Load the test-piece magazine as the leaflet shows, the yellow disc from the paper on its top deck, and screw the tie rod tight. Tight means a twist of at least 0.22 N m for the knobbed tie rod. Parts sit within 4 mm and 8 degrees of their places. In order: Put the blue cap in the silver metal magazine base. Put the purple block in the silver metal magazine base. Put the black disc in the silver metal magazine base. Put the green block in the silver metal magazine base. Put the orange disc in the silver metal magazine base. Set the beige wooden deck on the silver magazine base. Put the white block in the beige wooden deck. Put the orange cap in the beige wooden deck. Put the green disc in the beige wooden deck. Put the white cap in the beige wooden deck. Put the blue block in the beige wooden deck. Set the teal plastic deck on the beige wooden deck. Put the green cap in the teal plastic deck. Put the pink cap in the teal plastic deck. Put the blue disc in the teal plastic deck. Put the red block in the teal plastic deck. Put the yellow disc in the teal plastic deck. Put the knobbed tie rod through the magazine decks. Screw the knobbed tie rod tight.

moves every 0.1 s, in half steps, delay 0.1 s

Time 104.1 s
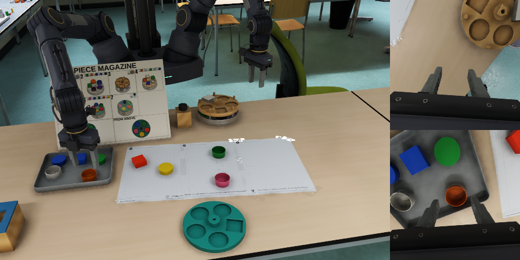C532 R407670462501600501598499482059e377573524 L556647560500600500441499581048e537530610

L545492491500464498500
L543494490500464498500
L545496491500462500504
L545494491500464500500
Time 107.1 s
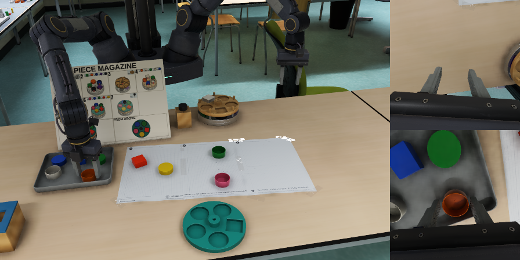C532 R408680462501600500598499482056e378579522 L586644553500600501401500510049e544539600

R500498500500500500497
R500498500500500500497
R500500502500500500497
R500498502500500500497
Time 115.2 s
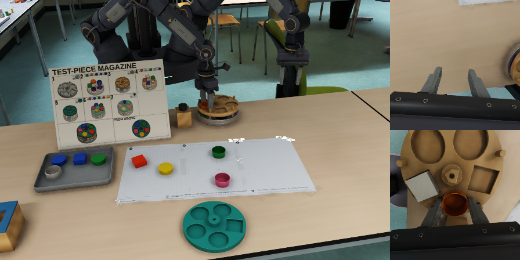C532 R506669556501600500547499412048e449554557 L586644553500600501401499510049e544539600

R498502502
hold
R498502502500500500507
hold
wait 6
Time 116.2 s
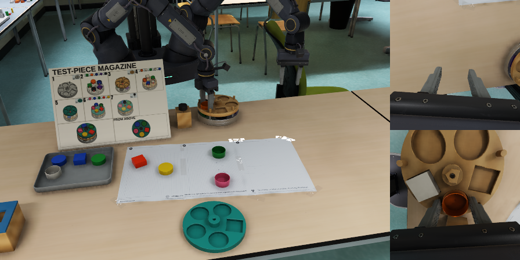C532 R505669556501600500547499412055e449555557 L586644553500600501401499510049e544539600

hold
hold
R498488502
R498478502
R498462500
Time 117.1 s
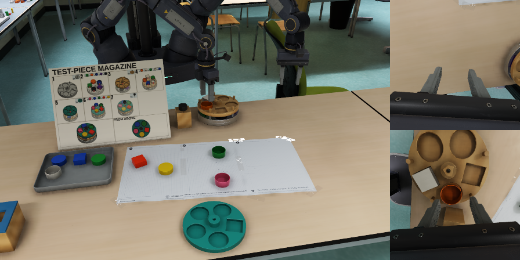C532 R506656553501600500547499412055e445549557 L586644553500600501401499510049e544539600

R500486408
R487498403
R473494403500500500504
R452494415
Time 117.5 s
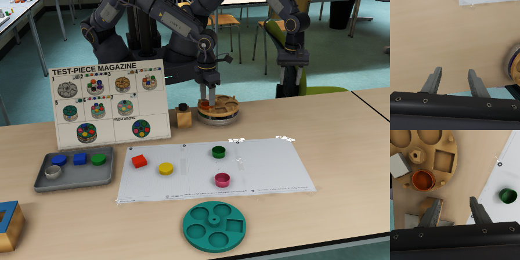C532 R505653534501600500547500412055e440552550 L586644553500600501401499510049e544539600

R434496425
R425498438498498500500
R420500443
R418500443
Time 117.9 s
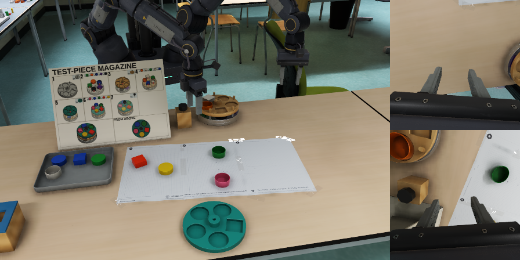C532 R492652518501600500548499412059e431552543 L586644553500600501401499510049e544539600

R413500444
R413498446
R415498446
R413502448500498500500
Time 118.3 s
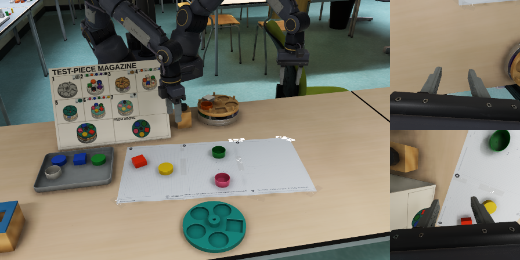C532 R474652505501600500548499412059e418550538 L586644553500600501401499510049e544539600

R410506449
R410506453
R411504455
R411506457
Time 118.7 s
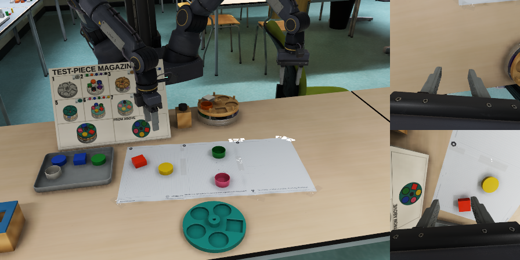C532 R455654494501600500549499413059e406550535 L586644553500600501401499510049e544539600

R408508463500500500504
R404510470
R405512477
R399518484500498500500
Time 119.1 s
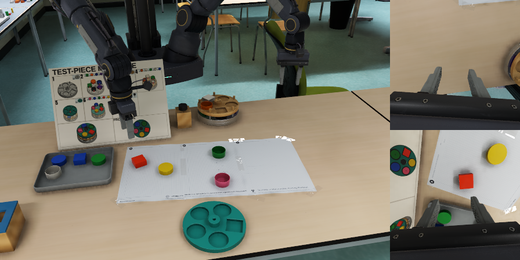C532 R436656486501600500549499413063e394550533 L586644553500600501401499510049e544539600

R400522492500498500497
R405526497
R412532501
R438540502500500500507
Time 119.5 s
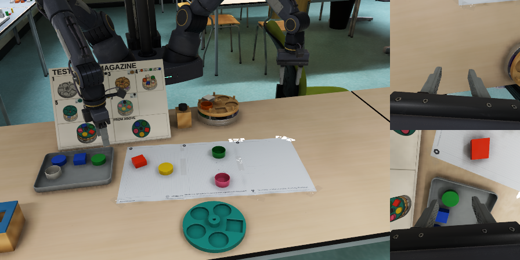C532 R415661484501600500549500413062e382551534 L586644553500600501401499510049e544539600

R469548502
R489542502
R498528502
hold
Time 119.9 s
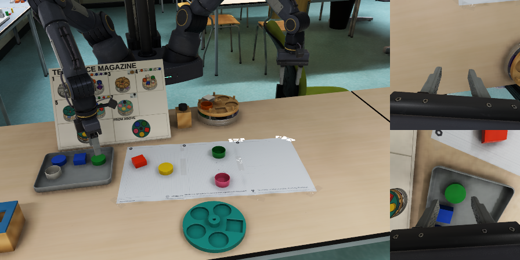C532 R409670484501600500549500413060e378556531 L586644553500600501400499510049e544539600

R498502502
hold
R500500502
hold
hold
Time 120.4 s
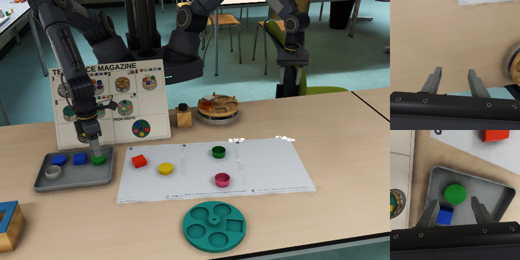C532 R409671484501600500549500413060e379557531 L586644553500600501401500510049e544539600

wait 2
R498506502
R500516502500500500503
R500528502
R502536502498500500497
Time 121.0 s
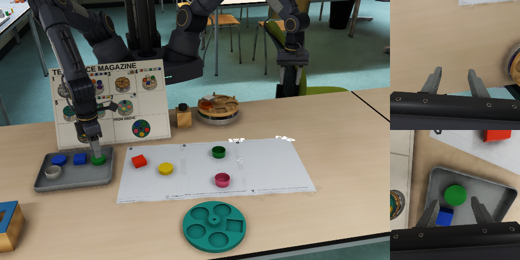C532 R409673484501600500549500413060e379558530 L586644553500600501401500510049e544539600

R501532504498500500497
R499520504500500500500
R498508502
hold
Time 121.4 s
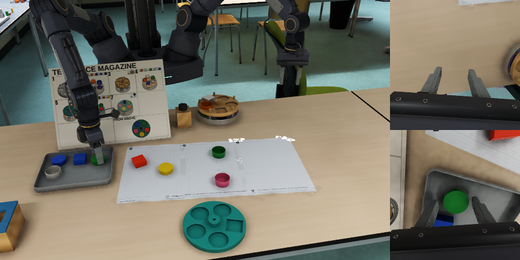C532 R410680485501600500549499413063e380562528 L586644553500600501401500510049e544539600

R500500502500500500497
hold
hold
hold
R500498500500500500497
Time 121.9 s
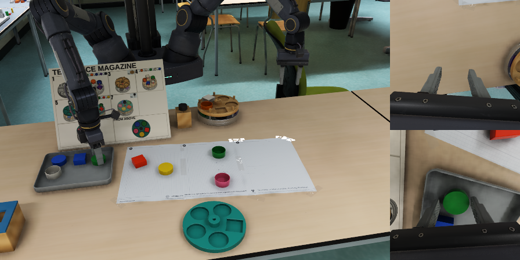C532 R409680485501600500549500413057e380562528 L586644553500600501401500510049e544539600

hold
R500498502498500500497
hold
R498498502500500500497
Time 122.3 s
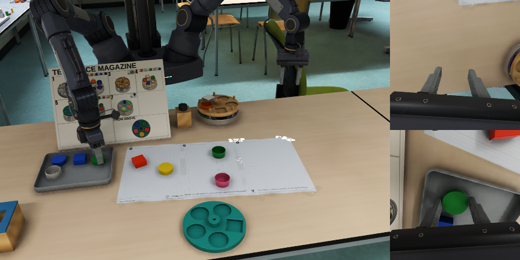C532 R410680485501600500549499413051e380562528 L586644553500600501401500510049e544539600

hold
R498500500500500500497
hold
R500500502500500500497
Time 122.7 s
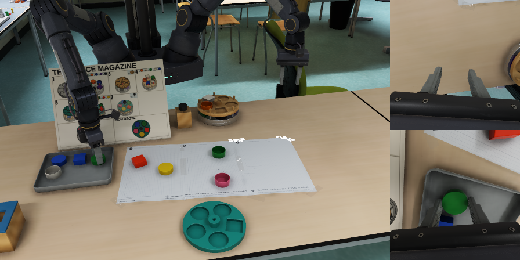C532 R409680485501600500549499413049e380562528 L586644553500600501401500510049e544539600

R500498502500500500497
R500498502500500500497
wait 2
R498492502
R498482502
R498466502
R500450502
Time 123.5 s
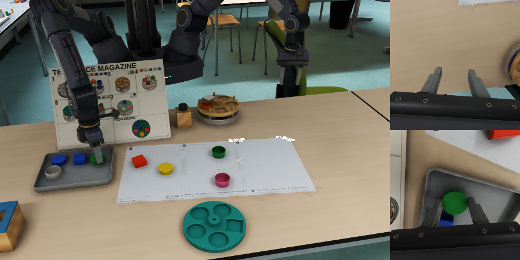C532 R409678485501600500549500413048e380561528 L586644553500600501401499510049e544539600

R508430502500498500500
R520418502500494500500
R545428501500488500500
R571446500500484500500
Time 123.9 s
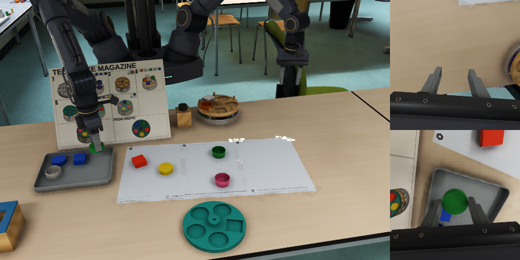C532 R411664485501600499551499414049e379552533 L586644553500600501401500510049e544539600

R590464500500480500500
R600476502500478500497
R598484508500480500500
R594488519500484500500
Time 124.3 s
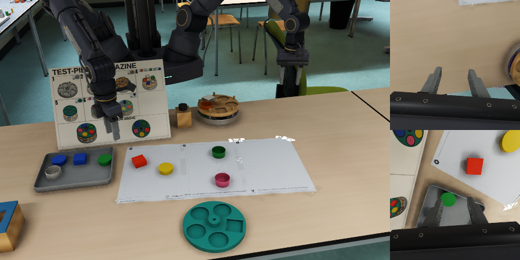C532 R429656485501600500563499422046e388551533 L586644553500600501400500510049e544539600

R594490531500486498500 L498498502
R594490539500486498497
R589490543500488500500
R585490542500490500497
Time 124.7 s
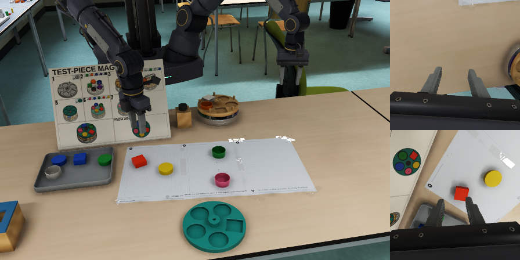C532 R450654491501600500571499430039e399552533 L586644553500600501401500510049e544539600

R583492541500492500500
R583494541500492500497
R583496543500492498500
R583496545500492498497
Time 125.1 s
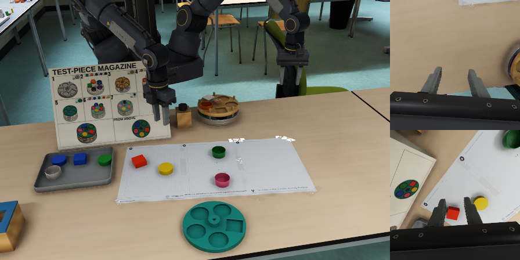C532 R469652499500600500576500435033e411552534 L586644553500600501401499510049e544539600

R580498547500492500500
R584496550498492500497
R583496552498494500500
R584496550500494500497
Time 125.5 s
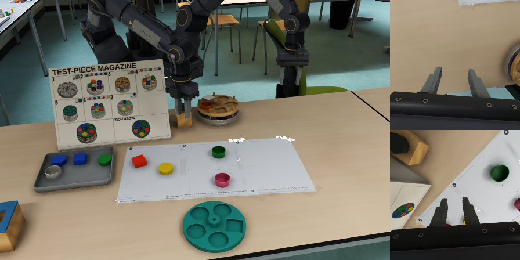C532 R487652509501600500579500439027e424555537 L586644553500600501401499510049e544539600

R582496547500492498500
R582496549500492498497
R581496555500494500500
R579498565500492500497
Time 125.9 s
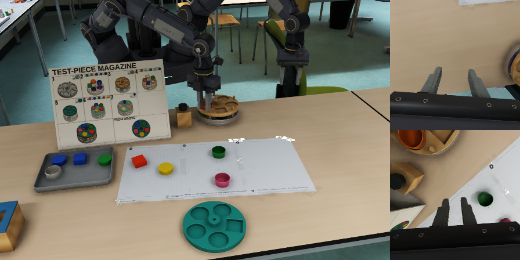C532 R505651520501600500583500444021e437559542 L586644553500600501401500510049e544539600

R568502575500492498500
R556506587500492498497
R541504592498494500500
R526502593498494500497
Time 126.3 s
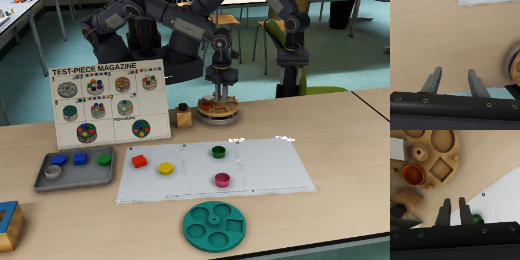C532 R520652536501600501586500448015e449563550 L586644553500600501401499510049e544539600

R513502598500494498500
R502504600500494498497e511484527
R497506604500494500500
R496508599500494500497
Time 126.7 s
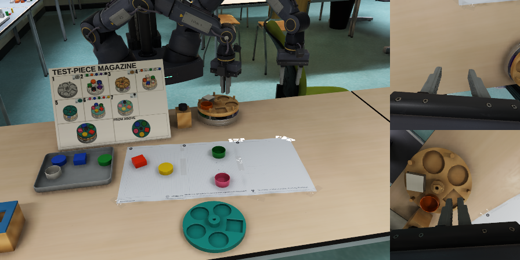C532 R524653557501600500588499452009e453559558 L586644553500600501401499510049e544539600

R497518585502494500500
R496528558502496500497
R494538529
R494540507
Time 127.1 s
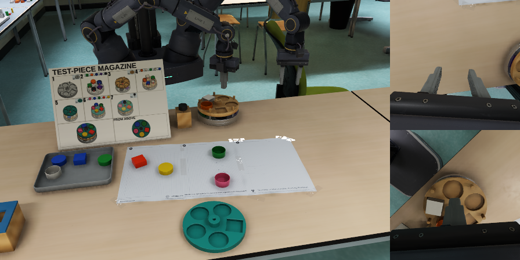C532 R524657574501600501590500456000e457558564 L586644553500600501401499510049e544539600

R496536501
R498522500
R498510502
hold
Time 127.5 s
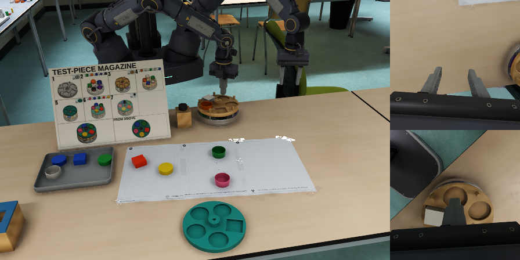C532 R523665575500600501590500456000e459562564 L586644553500600501401499510049e544539600

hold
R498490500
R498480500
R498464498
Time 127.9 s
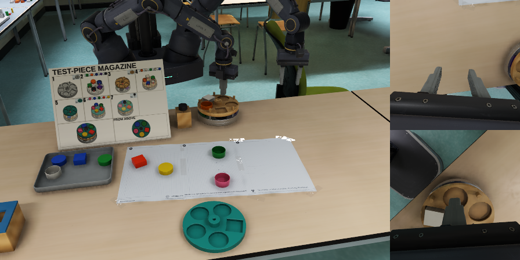C532 R523664575500600501590500456000e459562564 L586644553500600501401499510049e544539600

R498452491498500500514
R495450464498504500508
R493460433500506500514
R490474408502510500500
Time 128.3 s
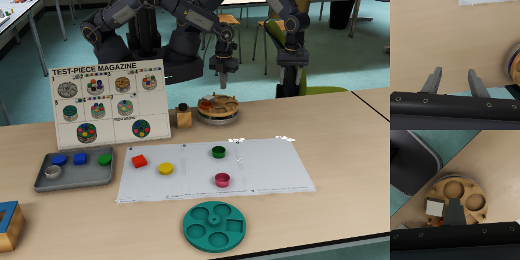C532 R523656572501600500589499455000e456557564 L586644553500600501401499510049e544539600

R487488403500510500509
R485494405500510500500
R482498407500510500516
R478498408498512500500
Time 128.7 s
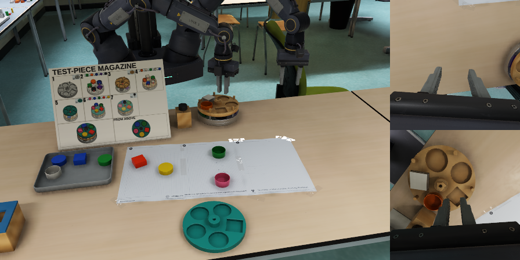C532 R521652551501600501586500449021e450559555 L586644553500600501401499510049e544539600

R471494412498514500506
R458494416500516500500
R443498421500516500504
R428502432500518500500
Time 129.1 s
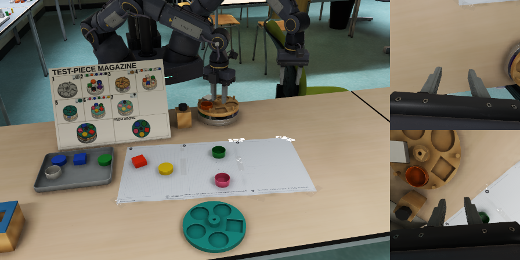C532 R515652532501600501580500440034e445561548 L586644553500600501401499510049e544539600

R418502443498518500503
R413502448498518500500
R412502450500518500504
R414500450500518500500
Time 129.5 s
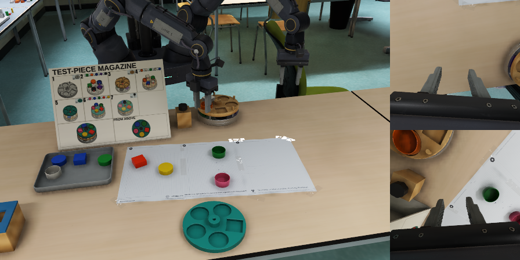C532 R499653518501600500571499430041e433556541 L586644553500600501401499510049e544539600

R410498449500518500504
R410496449500518500500
R412496452500518500503
R412500450500520500500
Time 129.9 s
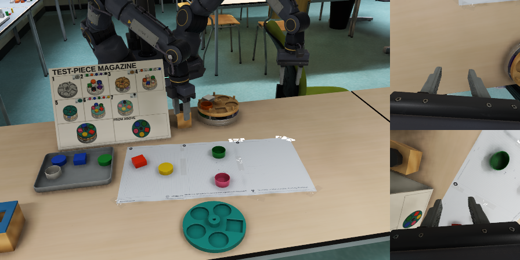C532 R481653507501600500562499421049e420553537 L586644553500600501401499510049e544539600

R414502450500518500504
R410502449500518500500
R410504453500518500500
R406508459500520500500
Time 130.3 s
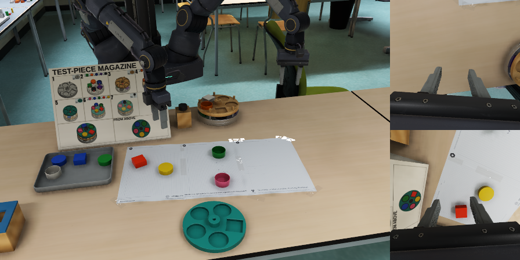C532 R463653496501600500550499413056e409551535 L586644553500600501401499510049e544539600

R411512466500518500504
R404512470500518500500
R401512474500518500500
R403518484500518500500
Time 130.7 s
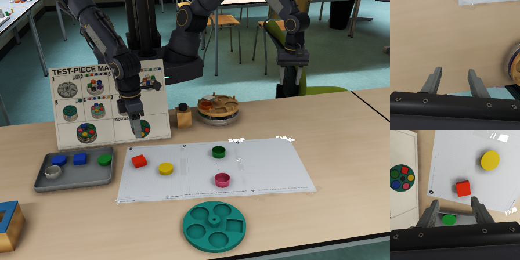C532 R443655487501600500537500407060e398551533 L586644553499600501401499510049e544539600

R406524491500518500500
R412530492500516500500
R420536494500514502500
R445546497500510502500
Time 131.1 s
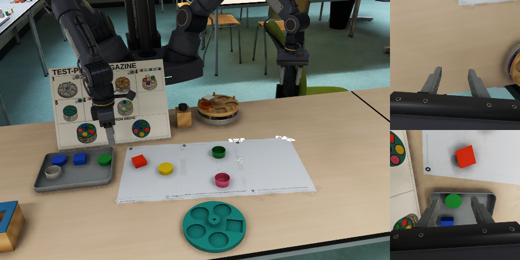C532 R423661484501600500525500403060e387551533 L586644553500600501401499510049e544539600

R469552500
R489540502
R497524504
R501508504
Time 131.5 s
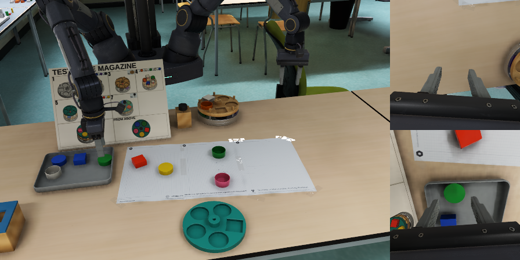C532 R415671483501600500521500402060e385556530 L586644553500600501400499510049e544539600

hold
hold
hold
R498506502
R498516502500500500503
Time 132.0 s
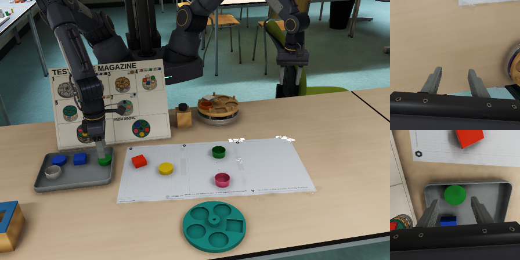C532 R415672484500600500521500402060e385557530 L586644553500600501401500510049e544539600

R500530502
R502538502498500500497
R502534502
R502520502
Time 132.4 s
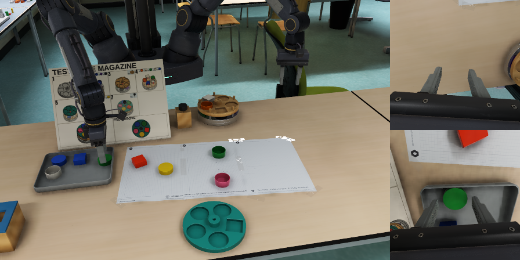C532 R415678484500600500521500402063e386560528 L586644553500600501401500510049e544539600

R501508504
R500502502
hold
R498498502500500498494
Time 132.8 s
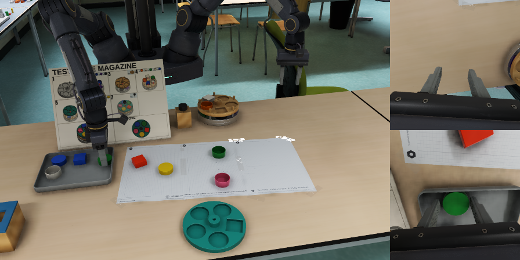C532 R416681484500600499521499402057e387562527 L586644553500600501401500510049e544539600

R500498502
R500498502500500500494
hold
hold
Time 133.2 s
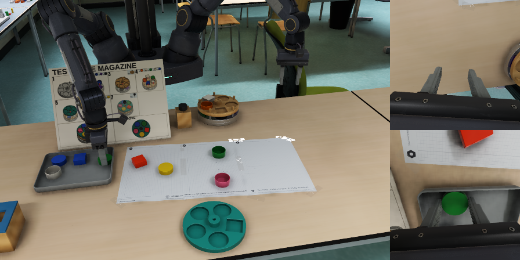C532 R416681484501600500521499402049e387562527 L586644553500600501401500510049e544539600

hold
R498494502500500500494
R498486502
R498472502
R500462502
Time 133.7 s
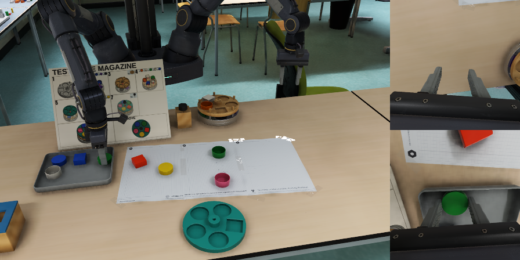C532 R415680484501600500521499402048e386561527 L586644553500600501401499510049e544539600

R500452502
R500446500
R506440499500498500500
R517440497500494500500
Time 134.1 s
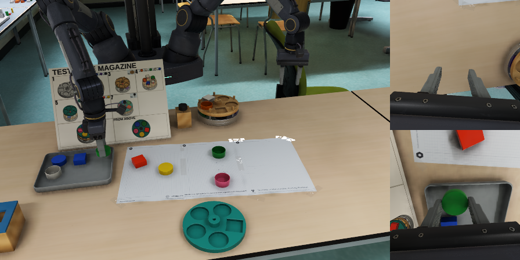C532 R416670484501600499521499402048e385555531 L586644553500600501401499510049e544539600

R538444502500484500500
R558454504500476500500
R571468504500470500500
R578480506500468500500
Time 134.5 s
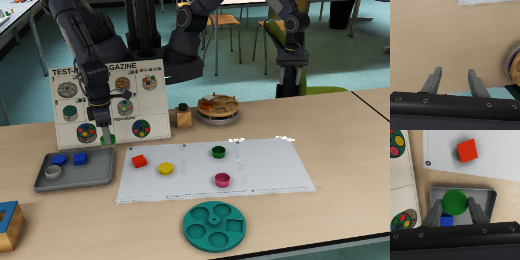C532 R423659484501600499531499405048e387550534 L586644553500600501400500510049e544539600

R583486513500470500500
R587490524500474500500
R587492534500476500500
R584492539500480498500
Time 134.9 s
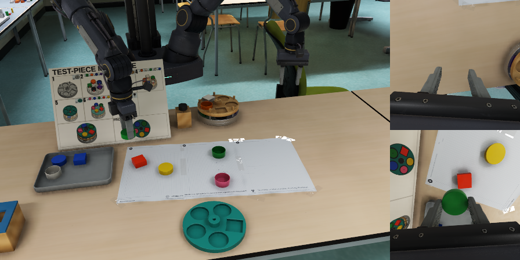C532 R441655487500600500551500414048e396551533 L586644553500600501401500510049e544539600

R579490543500484498500
R576492540500486500500
R576492540500486500500
R578494540500486500500
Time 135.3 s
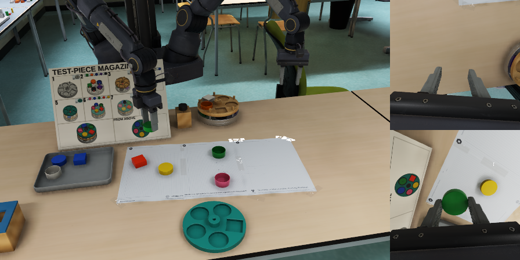C532 R459654495501600500562500422048e406551534 L586644553500600501401500510049e544539600

R578494540500488498500
R577496542500490498500
R575494544498490500500
R572492545498490500500
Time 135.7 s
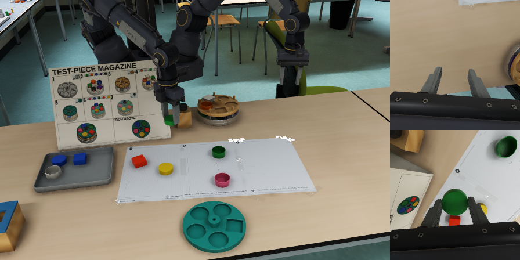C532 R476653504501600501569500428048e417553536 L586644553500600501401499510049e544539600

R572492545500490500500
R575494544500490500500
R575496542500490498500
R576498546500490498500
